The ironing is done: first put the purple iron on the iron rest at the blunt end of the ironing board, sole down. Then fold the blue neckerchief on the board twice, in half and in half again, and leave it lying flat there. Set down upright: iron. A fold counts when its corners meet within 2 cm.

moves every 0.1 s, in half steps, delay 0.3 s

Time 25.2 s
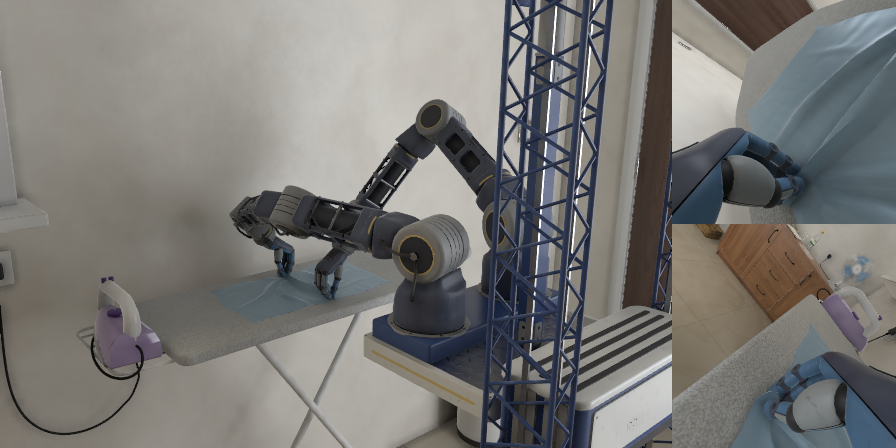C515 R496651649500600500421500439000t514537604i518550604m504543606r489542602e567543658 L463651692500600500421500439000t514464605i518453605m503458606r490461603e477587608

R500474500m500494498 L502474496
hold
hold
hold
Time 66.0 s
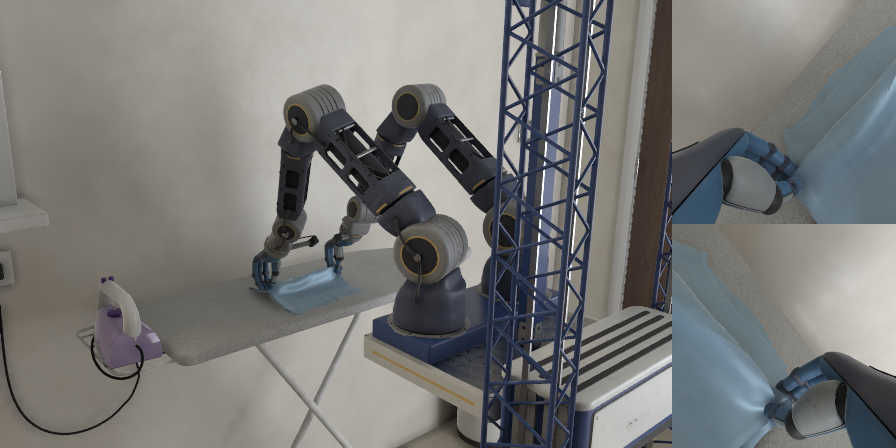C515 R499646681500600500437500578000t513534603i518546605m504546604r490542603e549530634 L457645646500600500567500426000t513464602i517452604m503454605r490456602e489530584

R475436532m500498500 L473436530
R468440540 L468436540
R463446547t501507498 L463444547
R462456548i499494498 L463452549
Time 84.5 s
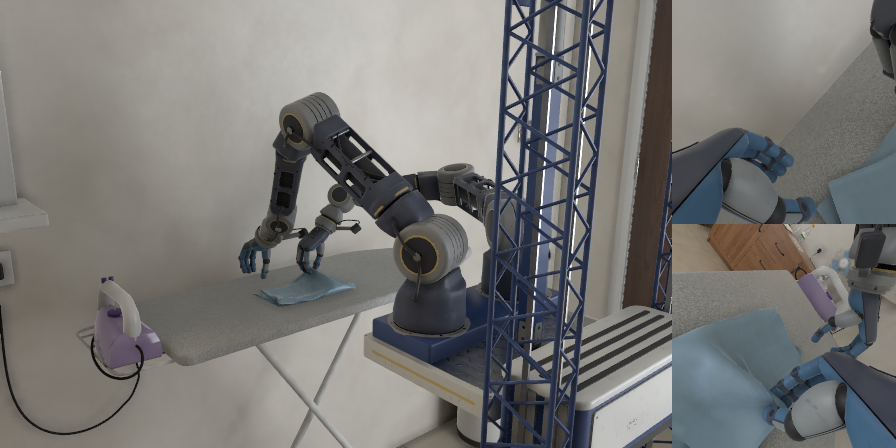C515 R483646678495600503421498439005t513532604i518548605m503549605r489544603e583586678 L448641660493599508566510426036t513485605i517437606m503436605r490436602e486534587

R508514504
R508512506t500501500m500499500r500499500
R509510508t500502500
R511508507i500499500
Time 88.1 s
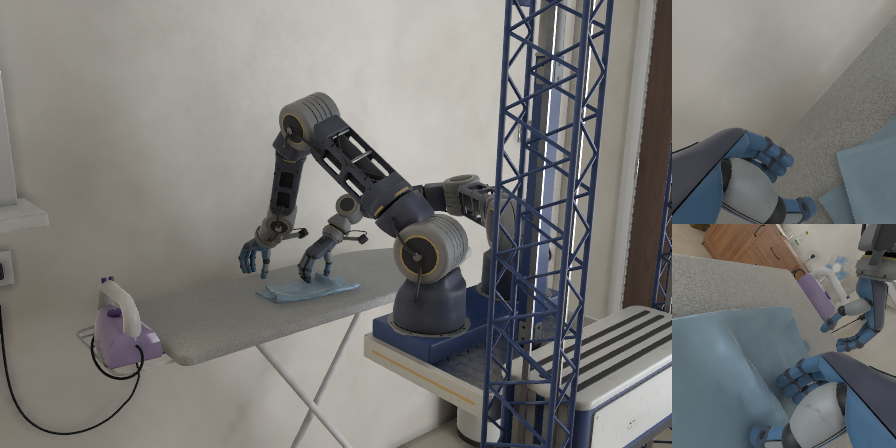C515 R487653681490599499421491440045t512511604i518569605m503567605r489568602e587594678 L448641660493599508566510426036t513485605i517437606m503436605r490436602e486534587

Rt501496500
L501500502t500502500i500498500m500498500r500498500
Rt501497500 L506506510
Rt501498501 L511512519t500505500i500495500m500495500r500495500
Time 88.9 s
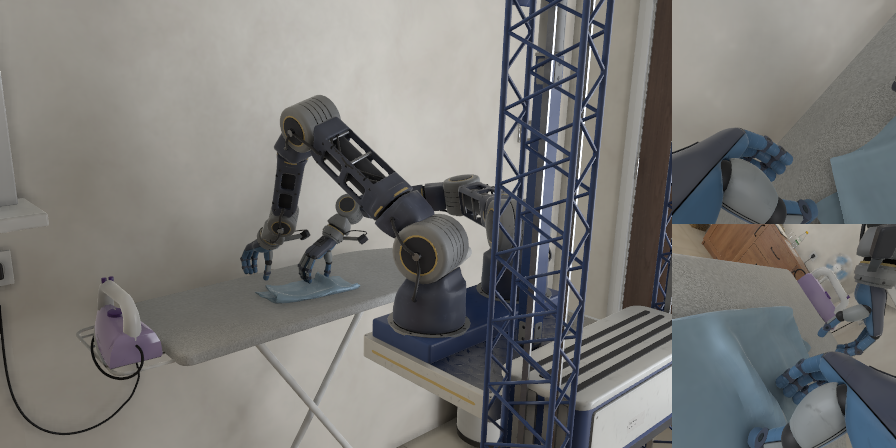C515 R487653681490599499421491440045t512510605i518567605m503567605r489568602e587593678 L450644665493599508566510426044t513489605i517432606m503432605r490432602e486537591

L506526510
Rt501499500 L505520506
L503514500e486518499
L500510497
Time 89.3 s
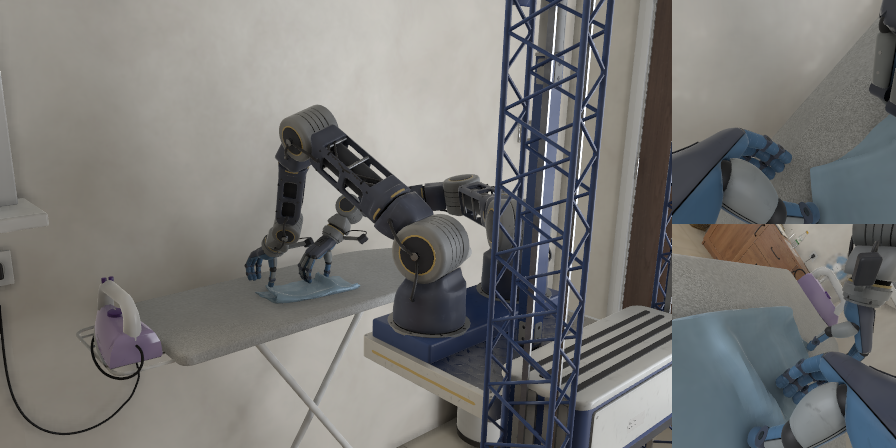C515 R487653682490599499421491440045t513510605i518567605m503567605r489568602e587593678 L451650668493599507566510426046t512490604i517431606m503431605r490431602e485543596

R504502499 L499504493
R506502500 L500502487
R507502502 L497502481
R508502504 L496502477
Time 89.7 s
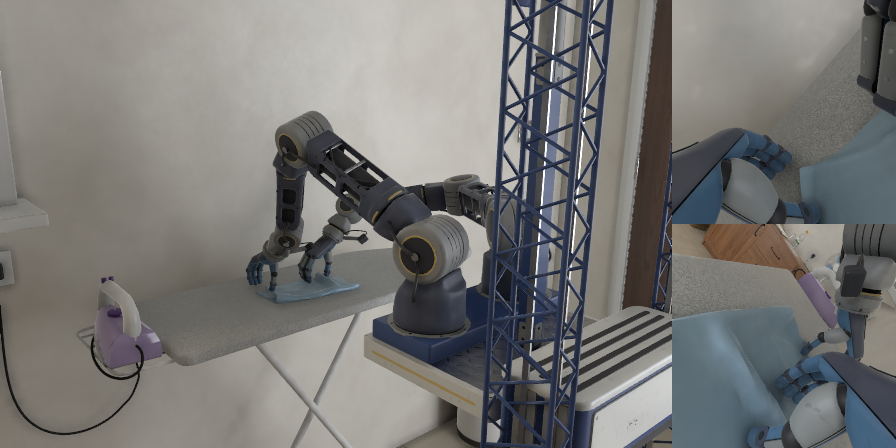C515 R487653682490599499421491440044t512511605i518567605m503567605r489568602e587593679 L452653669493599508566510426046t513490604i517431606m503431605r490431602e483545595

R510502505 L498502476t498502500
R510502505t501497499 L498502476
R508502504 L499502477t497503500
R507502502 L498502479t497504500
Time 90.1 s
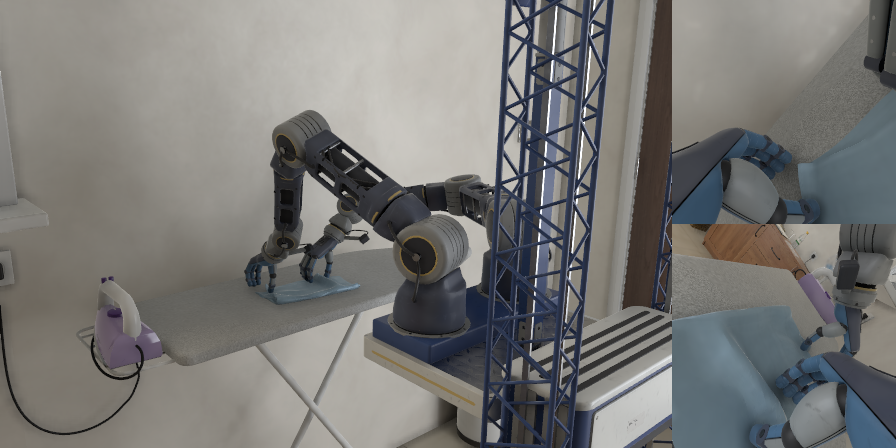C515 R488653682490599499421491439042t513513605i518567605m503567605r489568602e588594679 L451653665493599508567510426044t514488604i517431606m503431605r490431602e481544592

Rt500495500 L499502483t496505500
L500502487
Rt500495501 Lt496505500
Lt496506500
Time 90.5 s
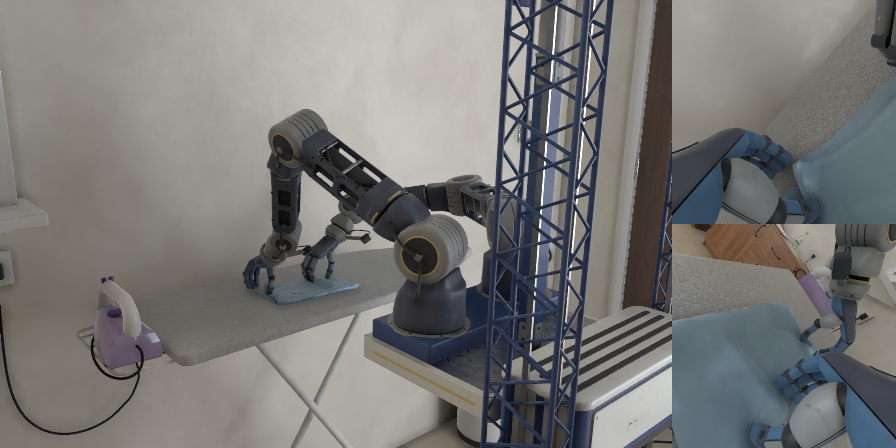C515 R489653683490599499421491439042t513512604i518567605m503567605r489568602e589594679 L450653661493599508567510426044t514488604i517431606m503431605r490431602e480543590

Rt500495501
hold
R503498500
R507490502
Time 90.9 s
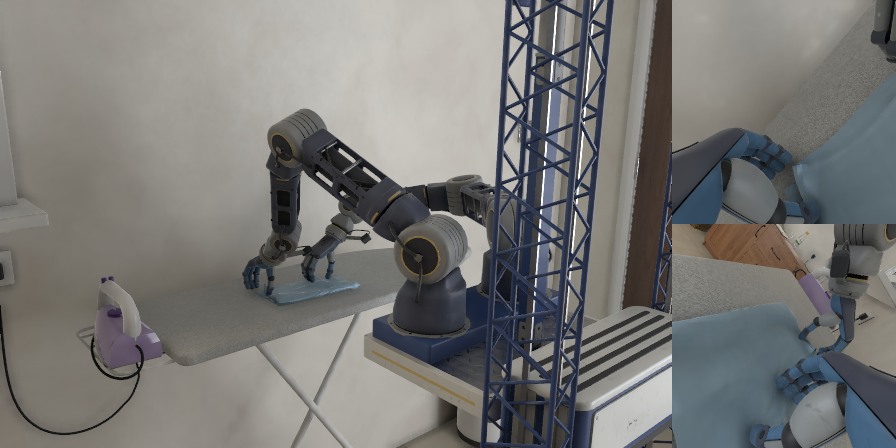C515 R489653683490599499421491439043t513512604i518567605m503567605r489568602e589594679 L450653661493599508567510426045t513489604i517431606m503431605r490431602e480543589

R512482508503500500500t501495500
R520476514507500499500t500499500 Lt497505501
R528476521513500500500t500503500
R538482526517500499500e533476501 Lt497505500
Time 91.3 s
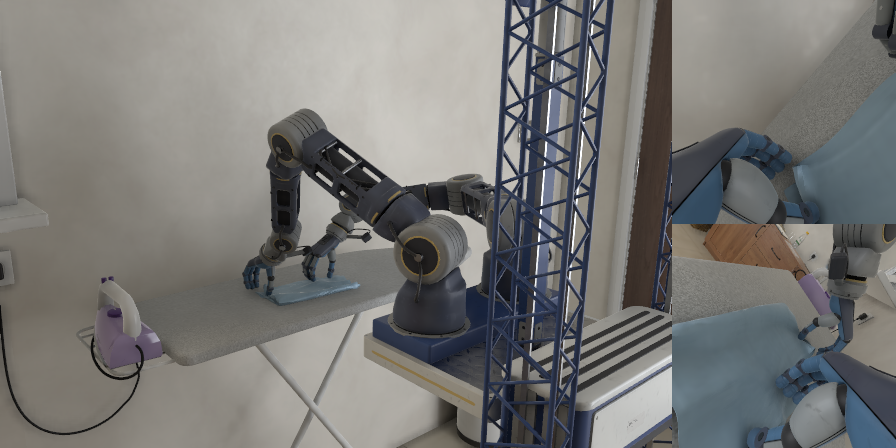C515 R490651684490600500421492439047t513508605i518567605m503567605r489568602e590592679 L450653661493599508567510426046t512490604i517431606m503431605r490431602e480543589

R543488532520500496500e534478500
R543496532520500496500
R541502530519500497500
R539508527514500498500 Lt497505500
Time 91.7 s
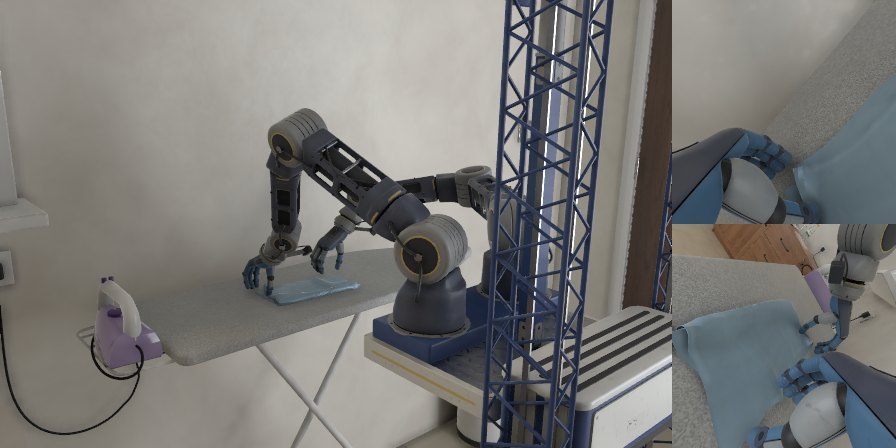C515 R498647690492599512421501439045t513510605i518567605m503567605r489568602e597587679 L450653661493599508567510426046t512490605i517431606m503431605r490431602e480543589

R532512523510500499500
R523516518
R516518513 Lt498505499
R511518507
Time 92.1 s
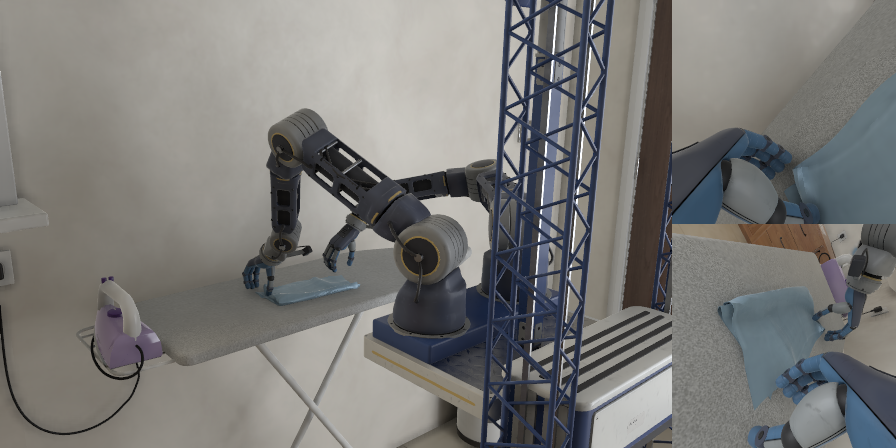C515 R505649696493597522421508439045t513510605i518567605m503567605r489568602e602584679 L450653661493599508567510426047t512490605i517431606m503431605r490431602e480543589

R504512502 Lt499504499
R497504497
R493502495 Lt499503500
R488502495i500501501
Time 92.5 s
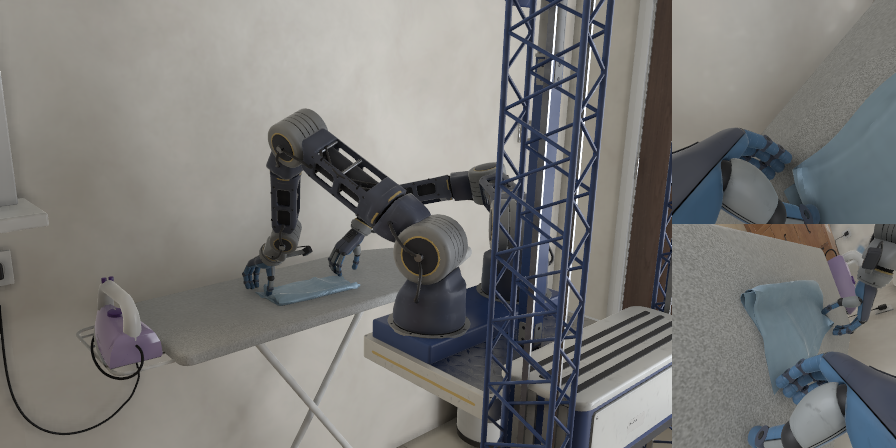C515 R508653699493597523421509440045t513510605i518568605m503567605r489568602e604586679 L450653661493599508566510426048t512491604i517431606m503431605r490431602e480543589

R485500494 Lt499503501
R485500492i500504501 Lt500502501
R485500492i500505501
R484500490i500506500
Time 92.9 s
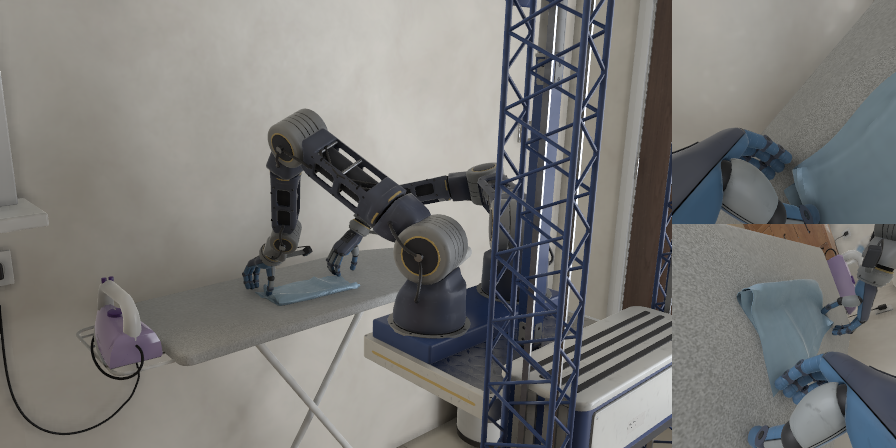C515 R506653699493597523421508440043t513510605i518564605m503567605r489568602e602586679 L450653661493599508566510426047t512491604i517431606m503431605r490431602e480543589

R485502492
R489502493i500506500 Lt500502500
R493500495
hold
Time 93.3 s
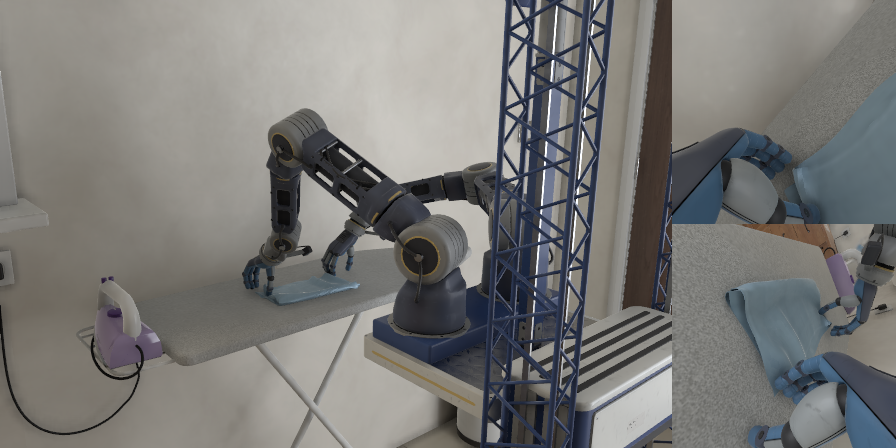C515 R503653697493597523421508440044t513510605i517566605m503567605r489568602e600586679 L450653661493599507566510426047t512491605i517431606m503431605r490431602e480543589

R497498497i501505500 L502500496
R499492496e500502500 L502492496
R499482496e500498500 L500482497
R499470496i500498500 L497470500t501500500
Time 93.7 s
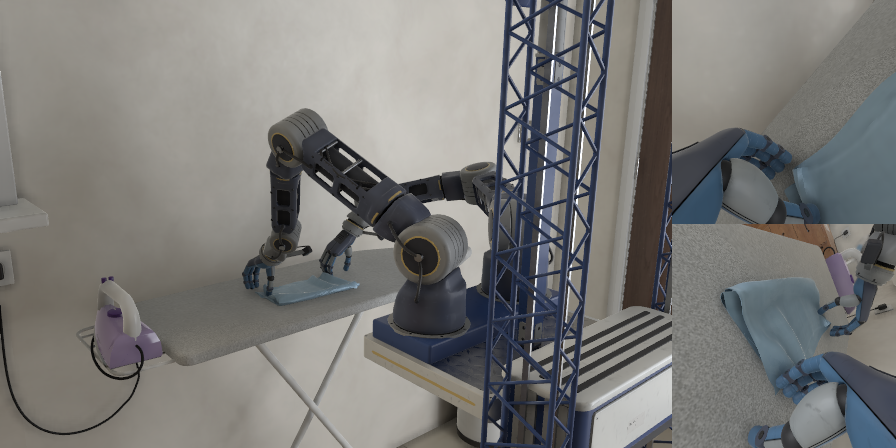C515 R502653697493597523421508440045t513510605i517569605m503567605r489568602e599586679 L450653661493599507566510426047t512491605i517431606m503431605r490431602e480543589

R495462494i500497500 L496464501t501498500
R494458492i500497500 L493460501
R492462491i500498500 L492462499
R494470492 L494468500
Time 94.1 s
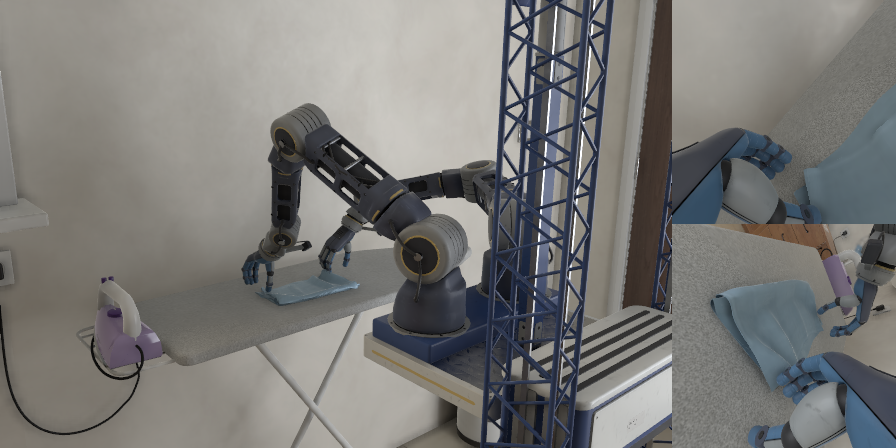C515 R501647696493597523421509440046t513510605i518570605m503567605r489568602e599583679 L449647661493599508566510426048t513492605i517431606m503431605r490431602e483539588

R495480494 L496480501
L498490501
R500496497
hold
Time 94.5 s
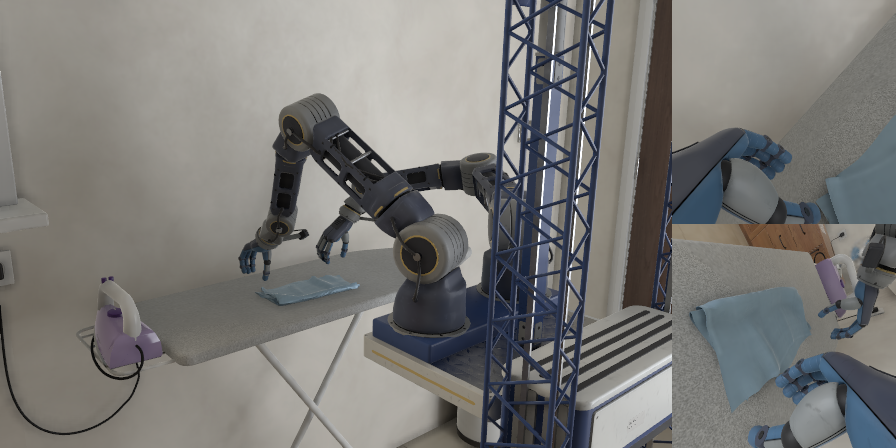C515 R499641695493597523421509440045t513510605i518568605m503567605r489568602e598579678 L448641661493599508566510426047t513490605i517431606m503431605r490431602e486535588

L500498497
hold
Rt500502500i500498500m500498500r500497500
R500502497493496501500t500509499i500495500
R500510494484488500500t500501500i500499500m500499500
R502518493476480502500t500504500i500495500m500495500r500495500
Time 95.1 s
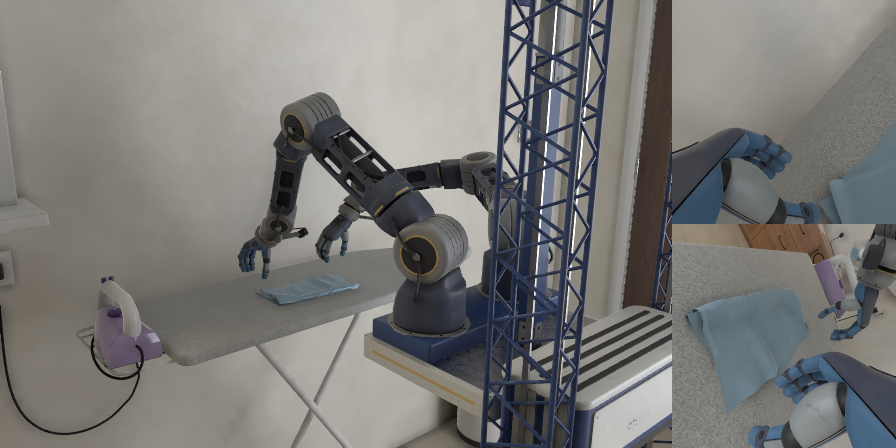C515 R499641695493597523421509440045t513510605i518568605m503567605r489568602e598579678 L448641661493599508566510426047t513490605i517431606m503431605r490431602e487534588

R504524492469476503500t500504500i500495500r500495500
R502526493466474503500i500495500m500496500r500495500
R500526494467474501500t500504500i500496500m500496500r500496500
R502524496477482501500t500508499i500495499m500498500
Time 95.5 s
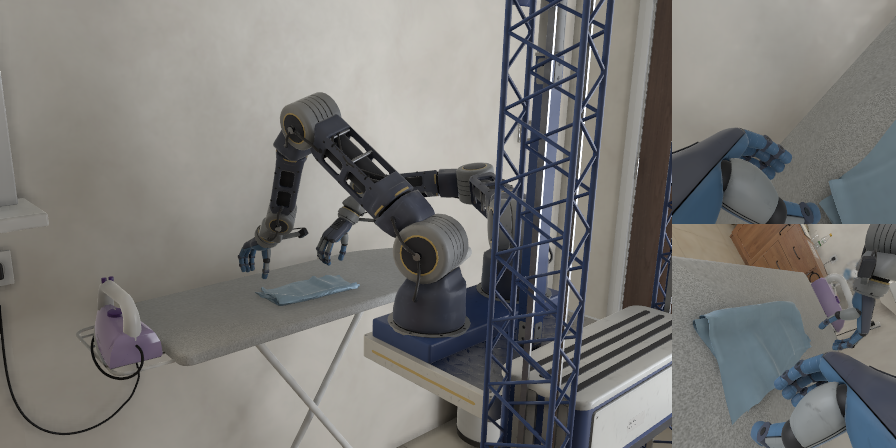C515 R499645693490599505430496429033t513516605i518562605m503562605r489562602e594590679 L448641661493599508566510426047t513490605i517431606m503431605r490431602e487534588

R502522496t499500500i500498500
R502518496t501512497i499492498m500496499
R500514497500500500500t500498500i500501500m500499500
R502510499
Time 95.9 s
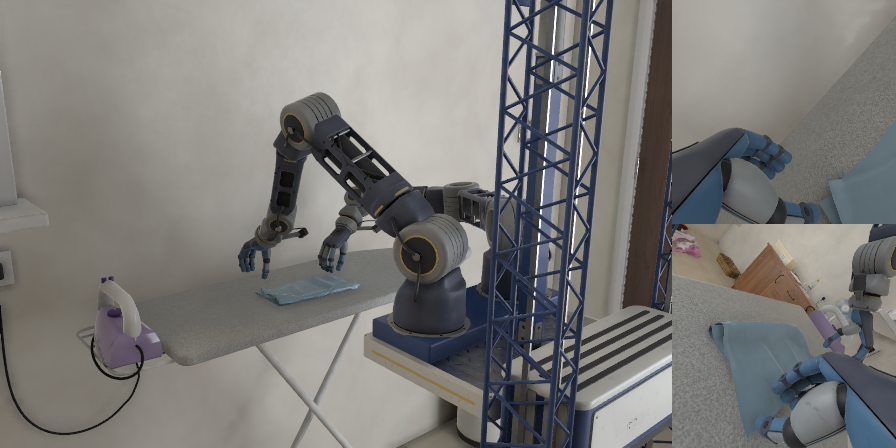C515 R499650692489598486440483422023t513522604i518557605m503559605r489558602e586599678 L448641661493599508566510426047t513490605i517431606m503431605r490431602e487534588

R502508499 L502498499
R499504498
R496502498
R493502498t500506499i500497500m500498500r500495500
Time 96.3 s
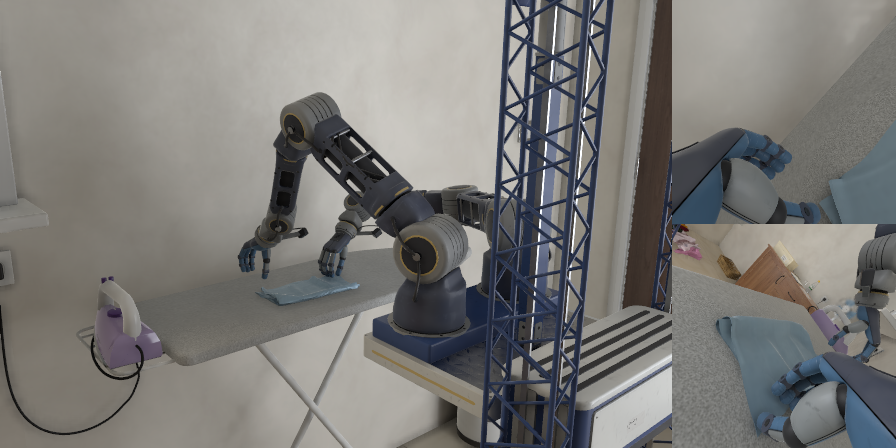C515 R499653692489598486440482422023t513522604i518557605m503558605r489558602e586600678 L448641661493599508566510426047t513490605i517431606m503431605r490431602e487534588

R489502496t500515496i499492498m500496499e489510496
R486500493t501523492i499488496m500493498
R488498495t501515495i500491497r500497500
R489496496t500502500i500498500m500498500r500497500
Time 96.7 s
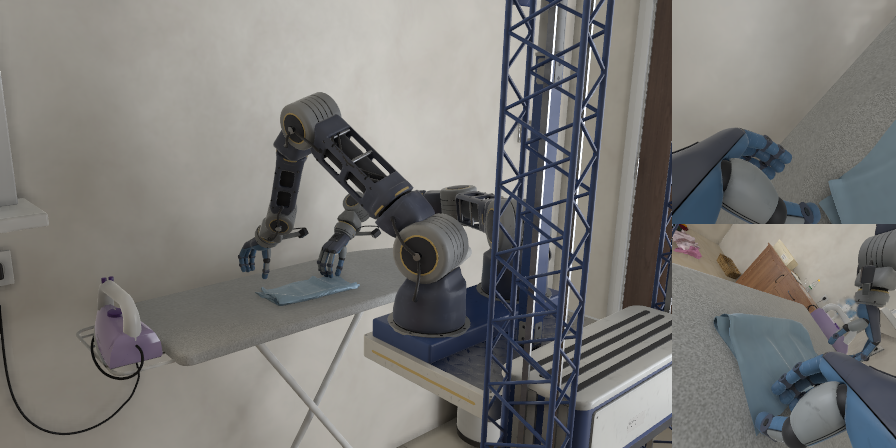C515 R498653692489598486440483422015t514528603i518554604m503556605r489554602e584601678 L448641661493599508566510426047t513490605i517431606m503431605r490431602e487535588

R489498493t499494504i500502502r500497500
R491498492t498483506i500507503m500504502r500499500
R491498492t498479505i500509502m500506502r500507500
R495496494t499482503m500505501
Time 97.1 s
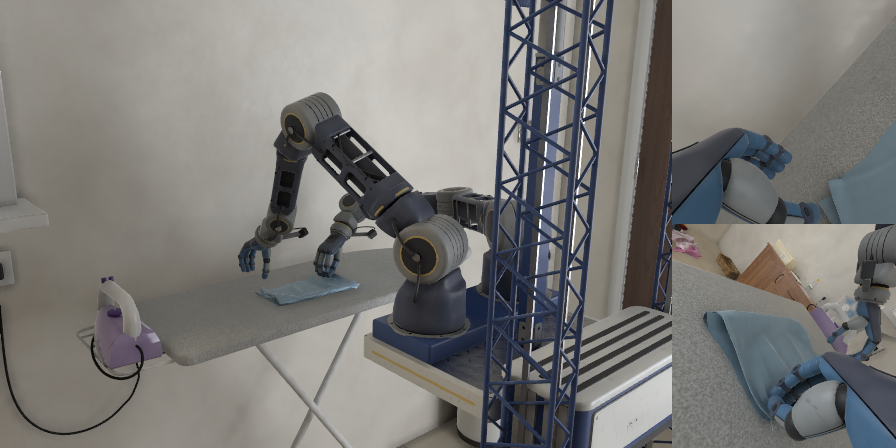C515 R495653691489598486440482422000t514538600i517549603m503552604r489551602e581601677 L448641661493599508566510426047t513490605i517431606m503431605r490431602e487535588

R499500496t498485501
R502502499t499488501
Rt499490501
hold
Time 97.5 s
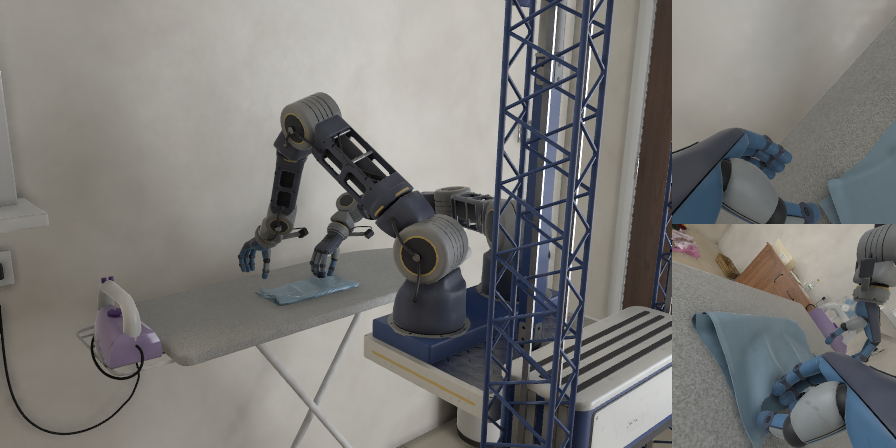C515 R493653690489598486440482422022t513523604i517558605m503557605r489557602e580601677 L448641661493599508566510426047t513490605i517431606m503431605r490431602e487535588

R502498499
hold
hold
Rt500497500
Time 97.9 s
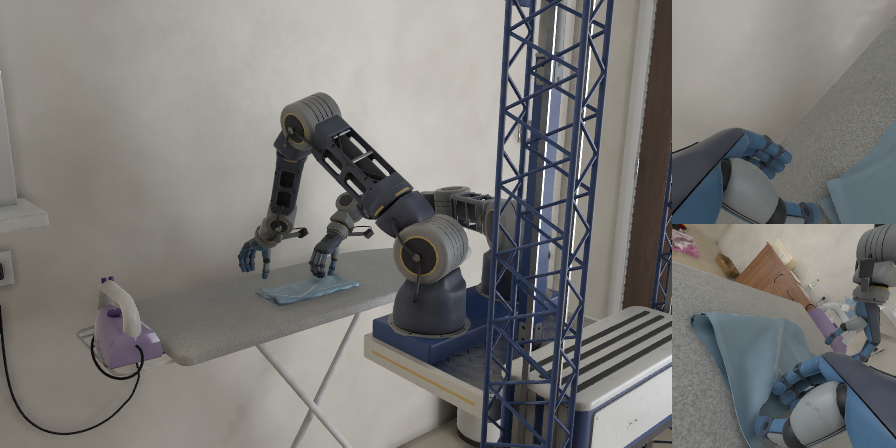C515 R493653690489598486440482422026t513519604i517558605m503557605r489558602e580601677 L448641661493599508566510426047t513490605i517431606m503431605r490431602e487535588

Rt500498500
R502498499t500499500
R502490499t500500501
R499478496502504499500t500497500i500503500m500504500r500504500
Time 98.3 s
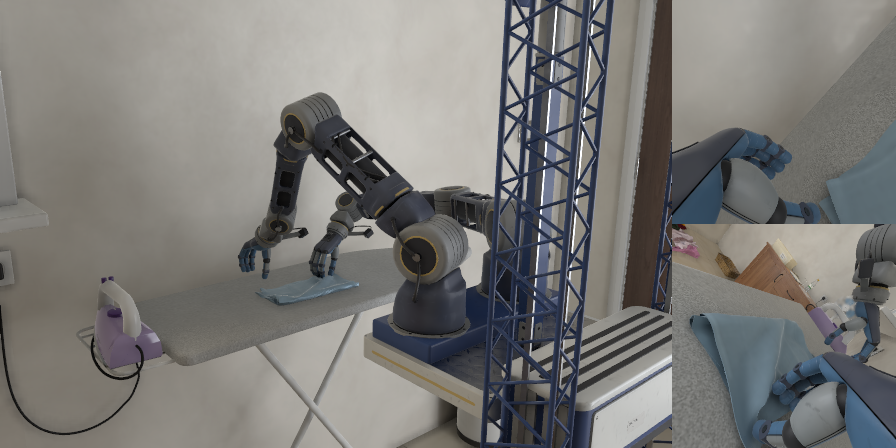C515 R493652690489598486440483422029t512517605i517558605m503557605r489558602e580600677 L448641661493599508566510426047t513490605i517431606m503431605r490431602e487535588

R492470494506510498500t501500500
R484470490512516495500t501496499i500508500m500508500r500508500
R476476487516522494500
R474484485515524496500t500495500i500507500m500506500r500507500
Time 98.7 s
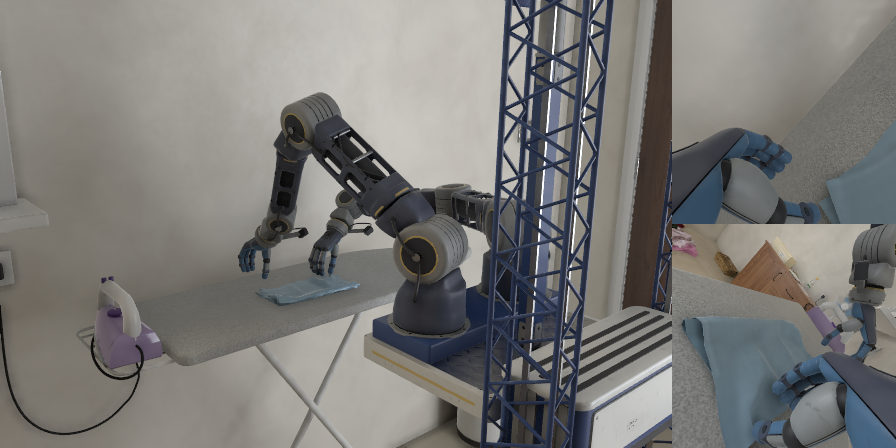C515 R492649689490599489437485424033t512515605i517560605m503560605r489561602e581597677 L448641661493599508566510426047t513490605i517431606m503431605r490431602e487535588

R480490488510518497500m500504500
R488496492506510498500t500498500i500502500
R495498494504504499500
hold
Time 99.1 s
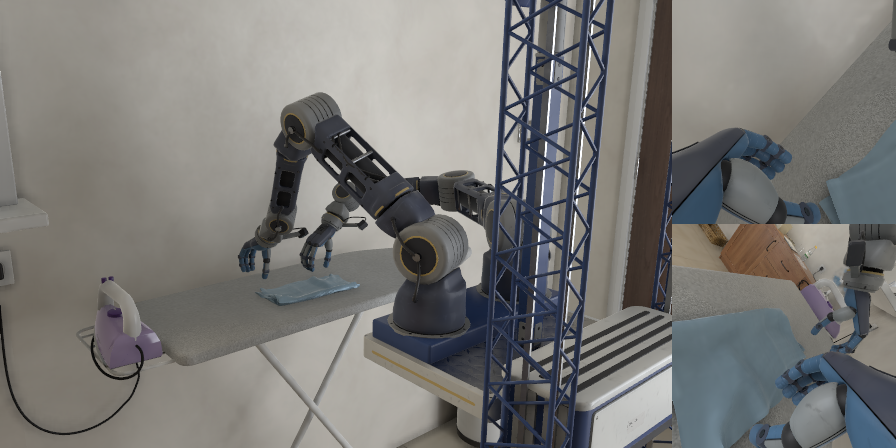C515 R488646687493600499426494433044t513511605i517568606m503567605r489568602e583591678 L448641661493599508566510426047t513490605i517431606m503431605r490431602e487535588

hold
hold
R499508498500508500500t500502500i500499500m500499500r500496500
R496518498500514500500t500507500i500497500m500498500r500495500
R496524498500516500500t500502500i500499500m500499500
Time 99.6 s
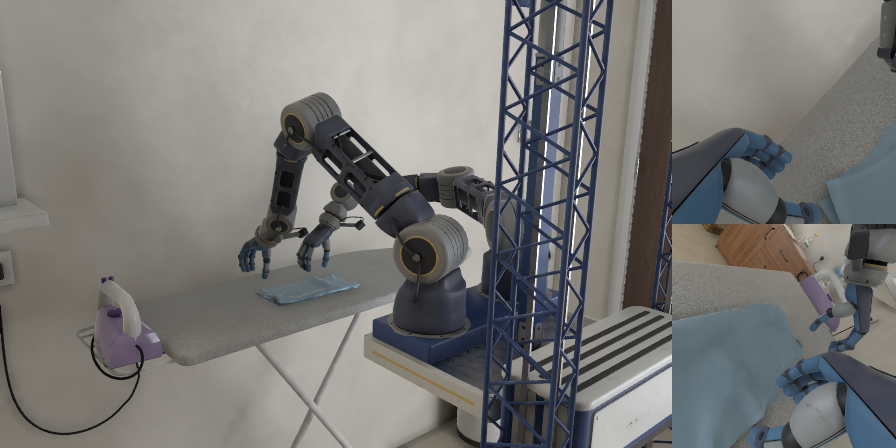C515 R486645687494600502424496435046t513510604i517569606m503569605r489569602e583588678 L448641661493599508566510426047t513490605i517431606m503431605r490431602e487535588

R496526498500514500500t500506500i500497500m500498500
R496522498500508500500t500501500i500497500m500496500
R497520497t500504500m500499500e497520500
R500514497t500499500m500498500
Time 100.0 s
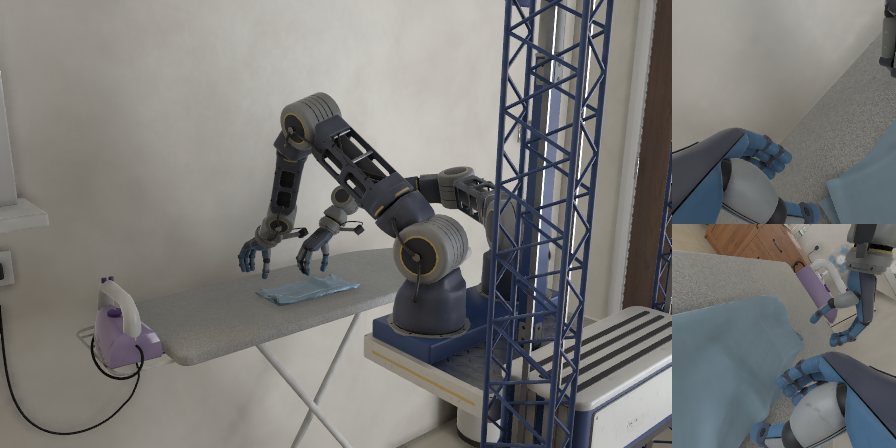C515 R485650687494600502418497443041t513514605i517567606m503567605r489565602e583589678 L448641661493599508566510426047t513490605i517431606m503431605r490431602e487535588

R502508499t500499500r500496500
R500508497t500504499i500497499r500494500
R499508496t500509498i500494499m500498499
R498508494t501512498i500493499m500497499
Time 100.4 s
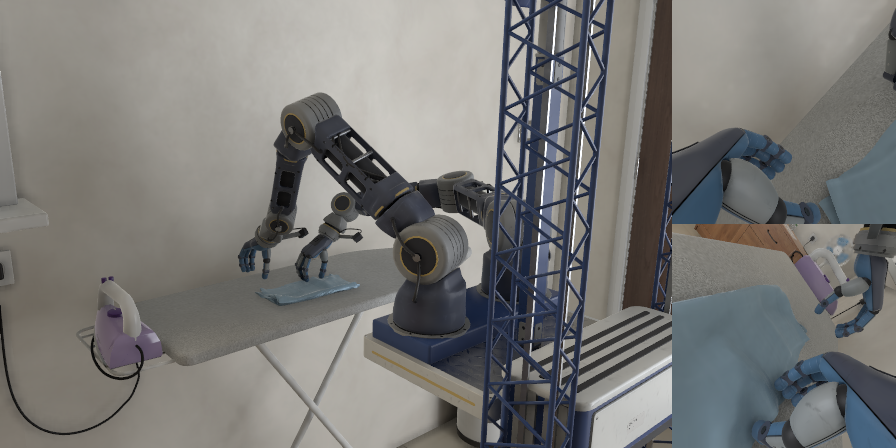C515 R485653687494600502417496445036t513516604i517564606m503565605r489564602e583591678 L448641661493599508566510426047t513490605i517431606m503431605r490431602e487535588

R496506493
R496506493t501510499m500498500r500499500
R496504493498500501500t501507499i500496500m500497500r500498500
R496504493t501506499m500497500r500497500
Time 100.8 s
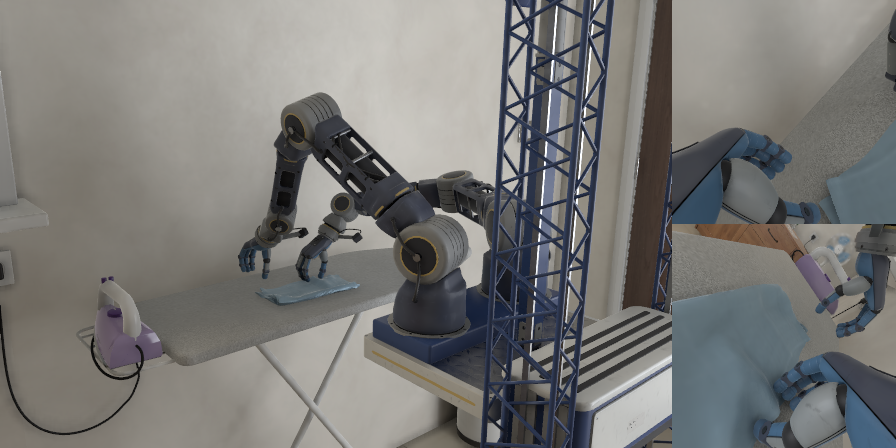C515 R484654686494600503416497445028t512520603i517559605m503562604r489559602e582591678 L448641661493599508566510426047t513490605i517431606m503431605r490431602e487535588

Rt501505499i500497500m500497500r500497500
R498504494t501505500i500497500m500497500r500497500
R498504494t500504500r500497500
R499502493500500500500t500504500i500498500m500497500r500497500
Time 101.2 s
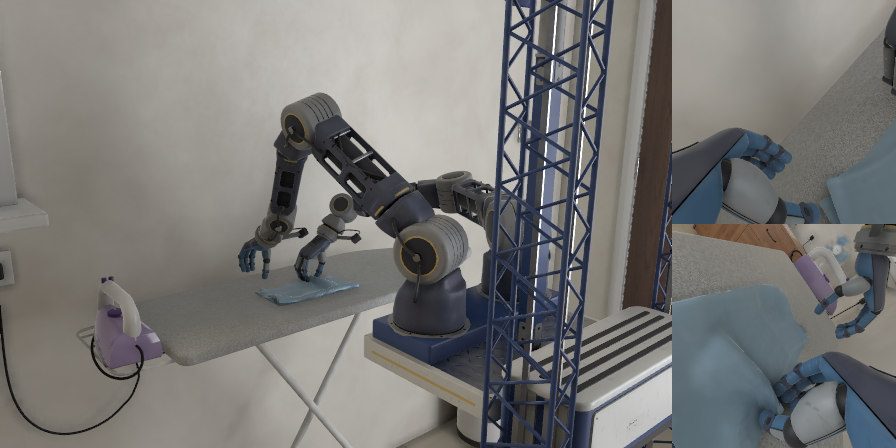C515 R483654685494600502416496445016t513528602i517554604m503559604r489556602e582591678 L448641661493599508566510426047t513490605i517431606m503431605r490431602e487535588

R496504493t500504499i500498500m500497500r500497500
R496504493t500504499i500498500m500497500r500497500
R496502493t501505499i500498500m500497500r500497500
hold
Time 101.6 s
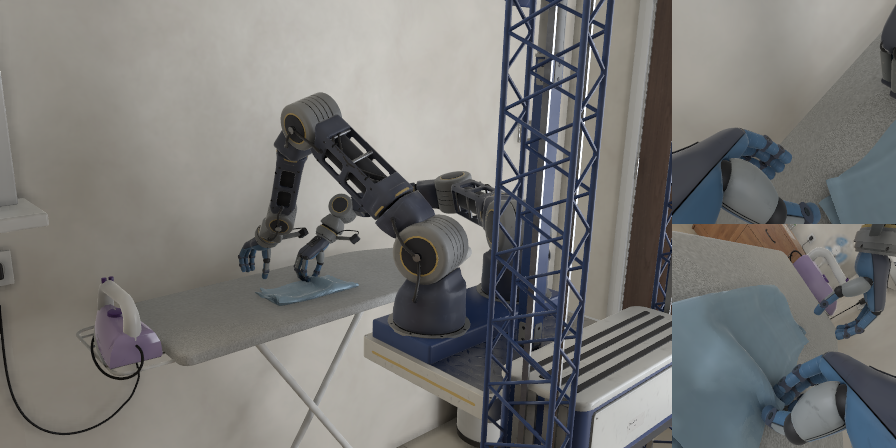C515 R482654685493600502416496446009t513531603i517551604m503555604r489553602e581591678 L448641661493599508566510426047t513490605i517431606m503431605r490431602e487535588

Rt501504499i500499500m500498500r500498500
R502498496t501505499i500498500m500498500r500498500
R502494496
R500494497
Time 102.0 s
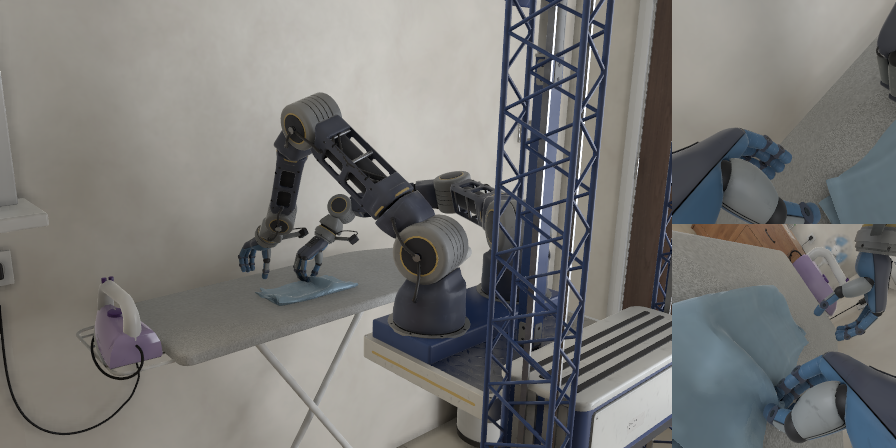C515 R481654684494600502416496446005t513533602i517548604m503552604r489550602e581591678 L448641661493599508566510426047t513490605i517431606m503431605r490431602e487535588

Rt501505499i500496499m500498500r500498500
hold
Ri500495499
Rt501505498m500498499r500498500
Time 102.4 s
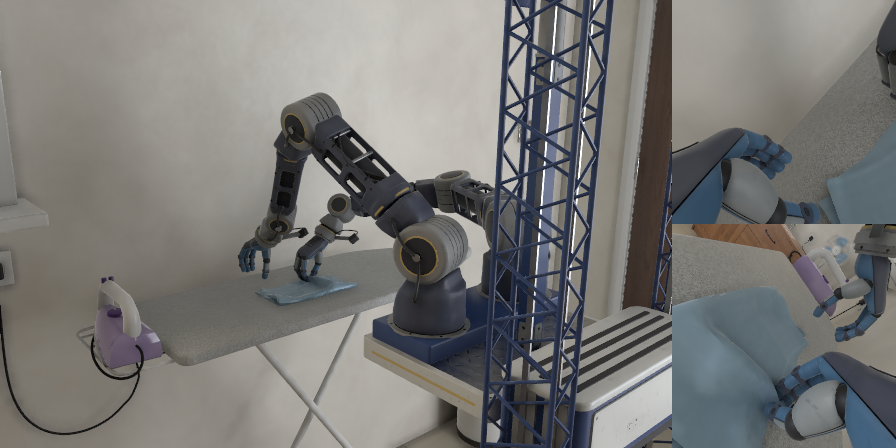C515 R481653684494600502416496445002t513535602i517549604m503551604r489548602e581591678 L448641661493599508566510426047t513490605i517431606m503431605r490431602e487535588

Ri500494498
L500504503
L499514514
L497524521
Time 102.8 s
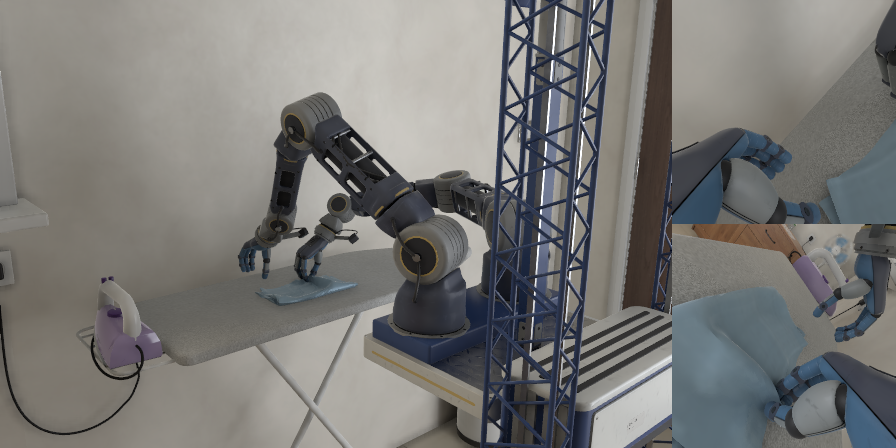C515 R481653684494600502416496445001t513536602i517549605m503549604r489545603e581591678 L448641661493599508566510426047t513490605i517431606m503431605r490431602e487535588

L497534521
L497536515
L501532510
R503496497 L500526506
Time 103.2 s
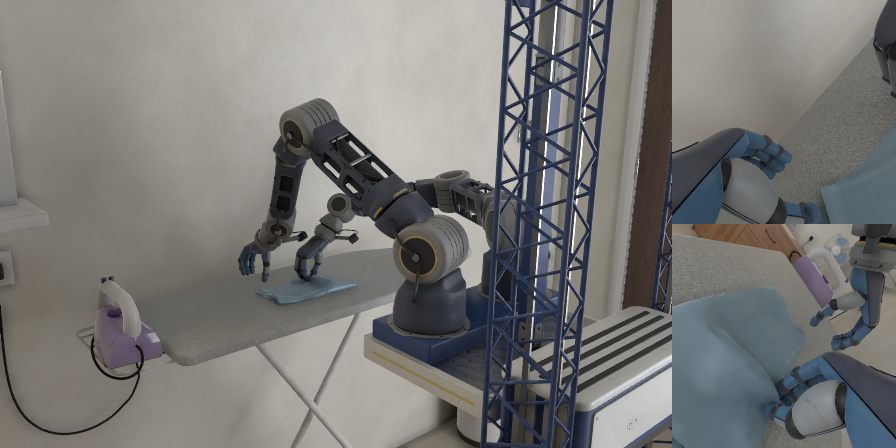C515 R481653684494600502416496445001t513535602i518549605m503549604r489545602e581591678 L447646665493599507567510426047t513490605i517431606m503431605r490431602e485540592

R505496496 L500520503
R505496493 L500512497
R506496492 L502504493
R508496491 L502502490
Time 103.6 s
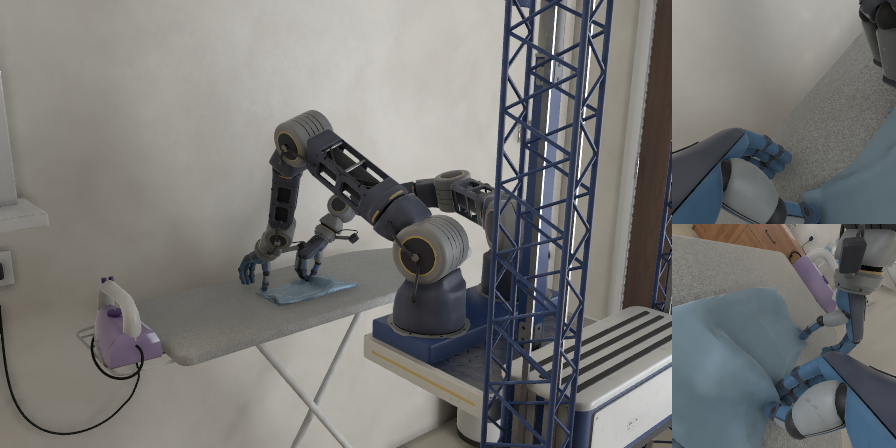C515 R482653684494600502416496445001t513535602i518549605m503549604r489545602e581590678 L446652667493599508566510426047t513490605i517431606m503431605r490431602e482545594

R508496491 L501502486
R508496491 L501502483t499501500
R509498492 L501502483
R508498494 L501502483t497503500
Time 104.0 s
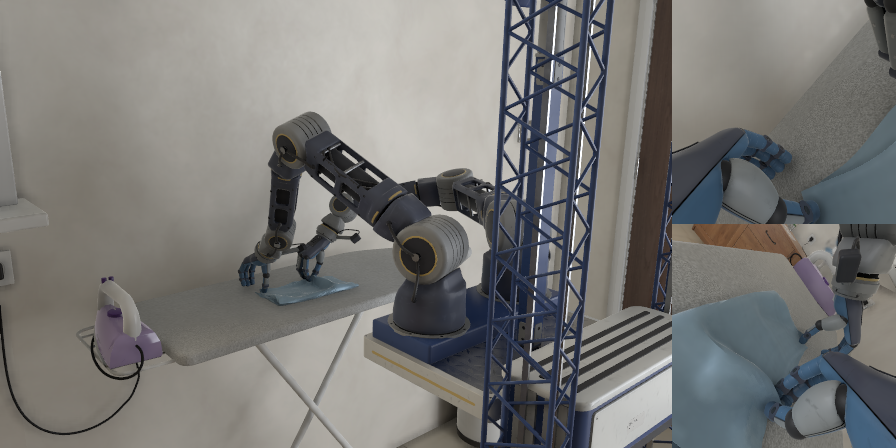C515 R483653682494600502416496445001t513535602i518549605m503549604r489545602e582590678 L447653666493599508567510426045t514488605i517431606m503431605r490431602e482545594

R506498495 L501502486t497504500
Lt496505500
L499502493
Lt496506500
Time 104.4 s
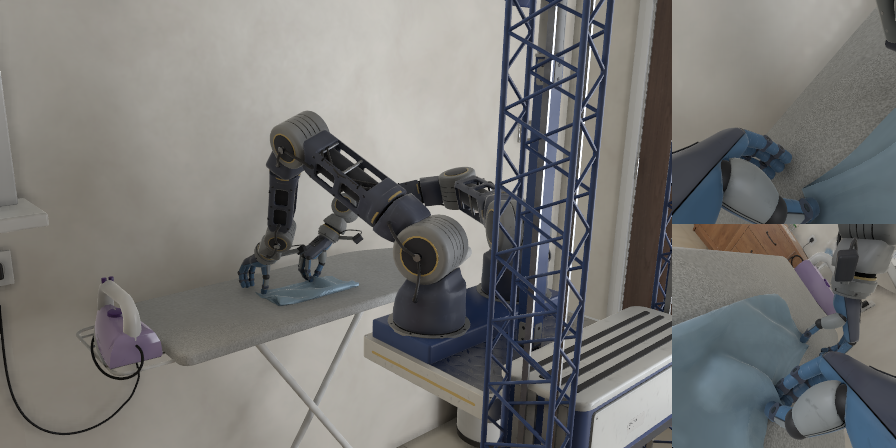C515 R484653681494600502416496445001t513536602i518549605m503549604r489545602e584589678 L447653663493599508566510426043t515487605i517431606m503431605r490431602e481544591

hold
Lt495506499
R502496499
R502492496
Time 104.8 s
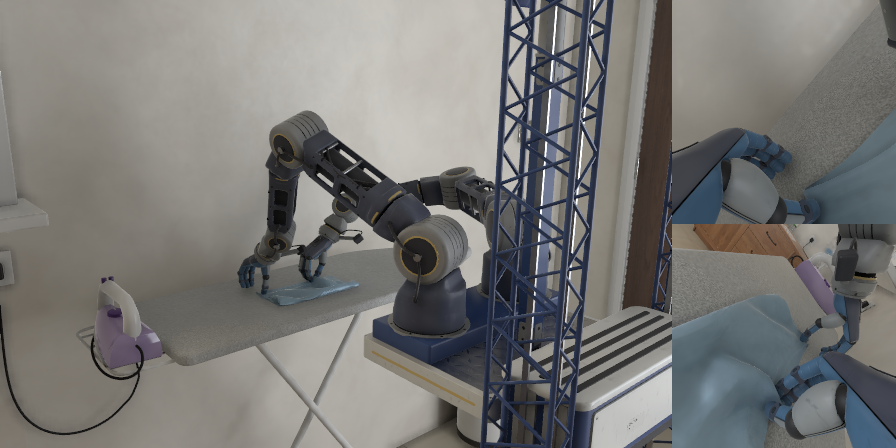C515 R484653681494600502416496445001t513536602i518549605m503549604r489545602e584589678 L447653663493599508567510426045t514489605i517431606m503431605r490431602e480544591

R502486496 Lt496504500
R502480493
R502476490
R501476489 Lt496502500
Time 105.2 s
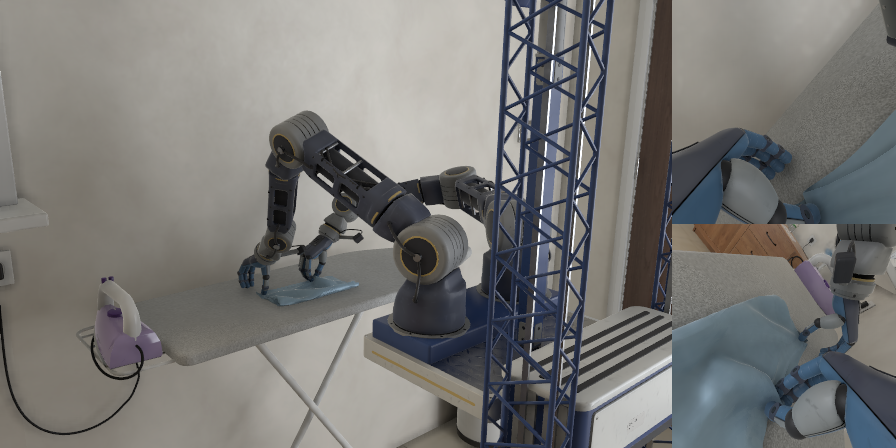C515 R485651680494600502416496445001t513536602i518549605m503549604r489545602e585588678 L447653663493599508567510426048t512491604i517431606m503431605r490431602e480544591

R502478487 Lt497502500
R504480489
R504486492 Lt497502500
R502492493 Lt497501500
